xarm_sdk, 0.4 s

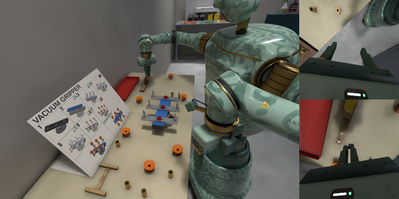R 423 -377 124, -1 -7 -100, -98 -20 2, 9. L 361 356 182, 0 -1 -100, -98 -22 0, 74. Base. Camera 545 597 566, -10 -83 -55, -98 17 -7
right.set_servo_cartesian([423.0, -377.5, 124.0, 178.8, -4.1, -78.2])
right.set_gripper_position(67)
left.set_servo_cartesian([361.5, 356.3, 182.1, -179.9, -0.4, -77.6])
left.set_gripper_position(575)
base.move(0.0, 0.0, 0.0)

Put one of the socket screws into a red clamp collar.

right.set_servo_cartesian([413.6, -335.5, 135.6, 179.1, -2.8, -61.0])
right.set_gripper_position(2)
left.set_servo_cartesian([361.5, 356.2, 182.2, -179.9, -0.5, -77.6])
base.move(0.1, -0.1, 0.0)
